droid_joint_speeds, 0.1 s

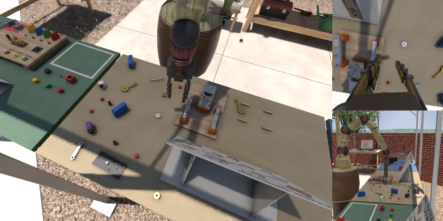R joints 7 12 37 102 1 29 -2, 508 -52 959, 0 1 -100, -11 -99 -1, 48. Torso joints 315. Base. Camera 950 -89 1501, -55 -1 -83, -7 100 4

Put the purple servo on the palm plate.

[0.46, 0.34, -0.11, -0.42, 0.04, 0.19, -0.95, 0.63, 0.000, 0.000, 0.000, 0.00]
